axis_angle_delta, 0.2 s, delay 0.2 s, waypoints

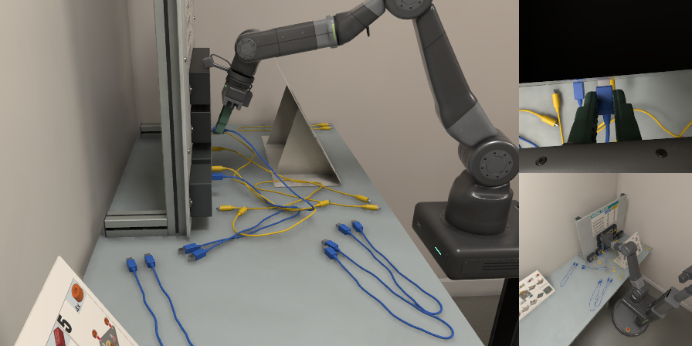R 696 -177 186, 37 0 -93, 0 -100 0, 15. Base. Camera 713 1088 613, -9 -91 -40, -100 9 2

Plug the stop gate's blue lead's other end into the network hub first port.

position: 1.4 0.0 0.0; rotation: -0.04 -1.00 0.00 2.1; gripper: 0.0
base: 0.0 0.0 0.0
